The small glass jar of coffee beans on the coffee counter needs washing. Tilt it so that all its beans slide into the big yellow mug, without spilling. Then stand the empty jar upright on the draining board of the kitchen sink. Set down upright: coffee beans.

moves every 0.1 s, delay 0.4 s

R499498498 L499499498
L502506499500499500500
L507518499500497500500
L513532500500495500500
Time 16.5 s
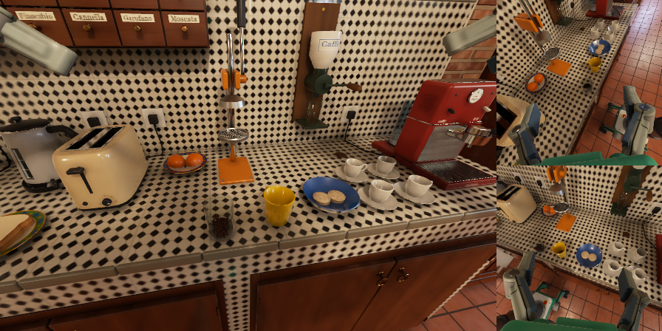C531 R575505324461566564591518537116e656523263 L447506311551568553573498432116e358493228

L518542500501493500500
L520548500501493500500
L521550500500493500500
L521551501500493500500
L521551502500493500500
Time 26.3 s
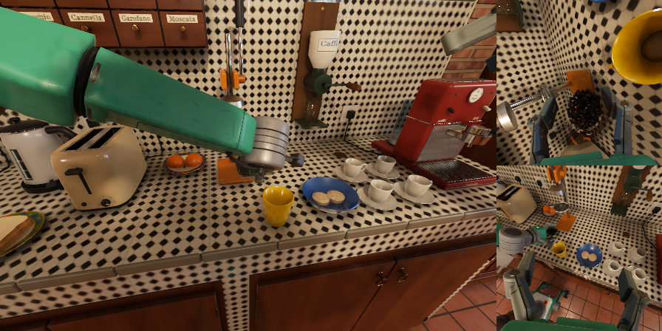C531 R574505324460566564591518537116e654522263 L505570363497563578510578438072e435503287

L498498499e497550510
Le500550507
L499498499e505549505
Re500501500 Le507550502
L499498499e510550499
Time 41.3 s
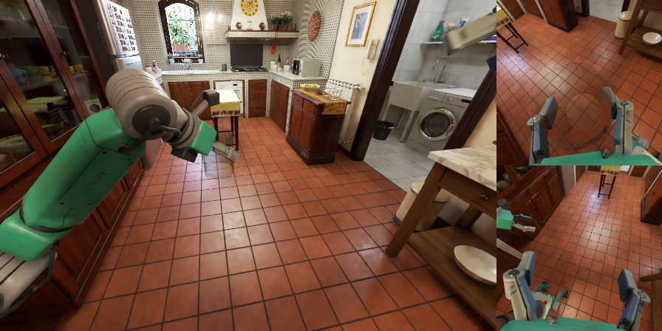C531 R575505324461566564591518537116e656523260 L484556351537568563586500449072e406574286

B577509500
B578509500
B579509500
B580509500
B581509500
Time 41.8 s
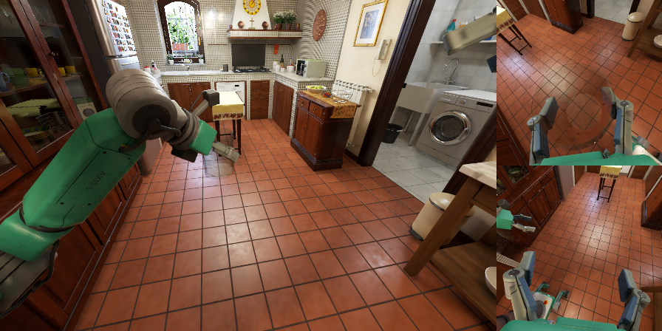C531 R575505324460566564591518537116e656523259 L484556351537568563586500449072e406574286

B581509500
B580508500
B580508500
B579509500
B579509500
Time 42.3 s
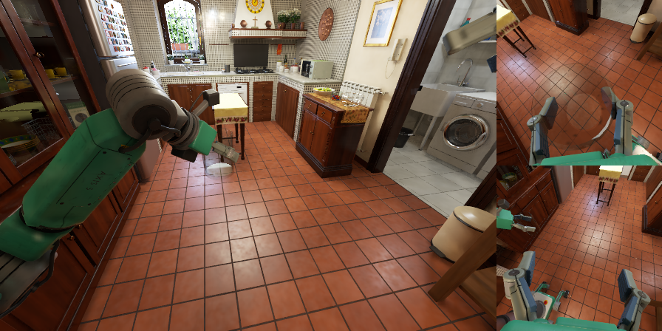C531 R575505324461566564591518537116e655523263 L484556351537568563586500449072e405574289

B578509500
B576508500
B575508500
B573508500
B571508500
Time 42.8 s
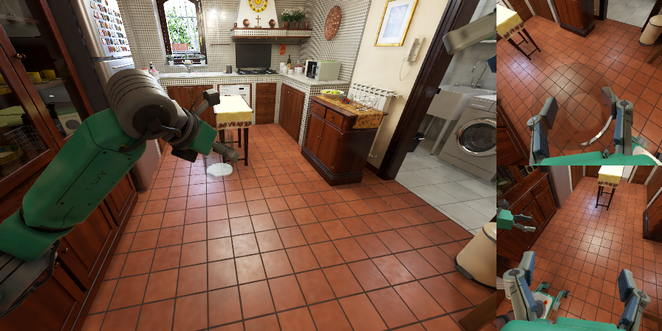C531 R575505324460566564591518537116e656523259 L484556351537568563586500449072e406574285

B568508500
B567507500
B565507500
B561507500
B558507500
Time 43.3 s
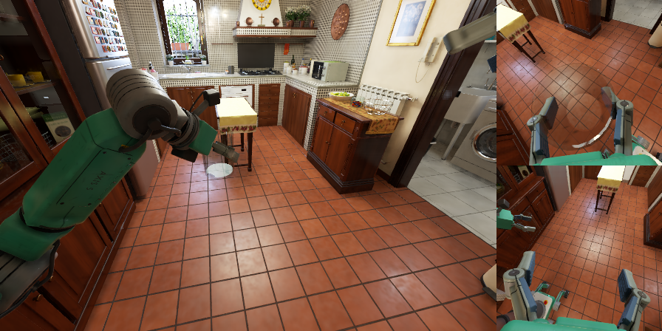C531 R575505324461566564591518537116e656523259 L484556351537568563586500449072e406574286

B555506500
B552505500
B548505500
B545505499
B541505500
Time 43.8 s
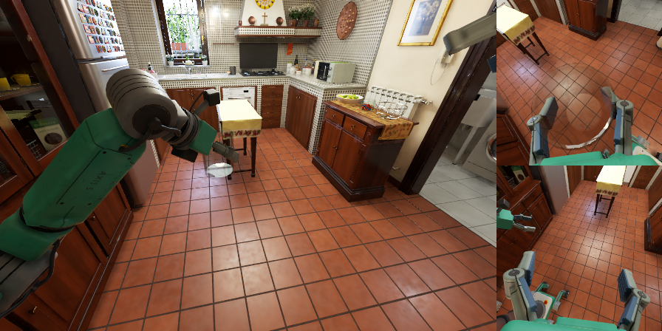C531 R575505324461566564591518537116e655523262 L484556351537568563586500449072e405574289

B537504500
B533504500
B529503500
B525503500
B521502500
